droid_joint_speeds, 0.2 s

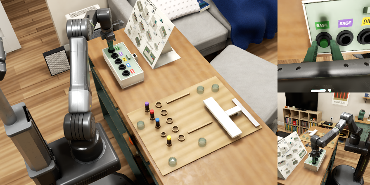R joints -64 65 44 0 71 65, 427 596 108, 0 0 -100, -2 -100 0, 30. Torso joints 506. Base. Camera 7 -916 1432, 23 62 -75, 90 -43 -8

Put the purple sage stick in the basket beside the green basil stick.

[0.06, -0.32, 0.32, 0.00, 0.00, -0.06, 0.73, 0.000, 0.000, 0.000, 0.00]
